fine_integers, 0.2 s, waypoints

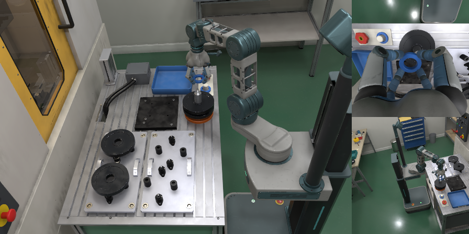R 373 -363 210, 0 0 -100, 69 72 0, 50, tips 0 -34 157, 34 0 157, 0 35 157, -35 0 157. Base. Camera 304 899 1203, 11 -70 -70, -99 -7 -9
37292,-36326,20973,11760,29109,-47,5045,0,-3444,15664,3420,0,15720,0,3501,15714,-3530,0,15703,0,0,0

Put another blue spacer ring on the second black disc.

37618,-33960,20065,11764,29144,24,3545,0,-2316,15300,1697,0,15072,0,1651,15057,-1684,0,15045,0,0,-3
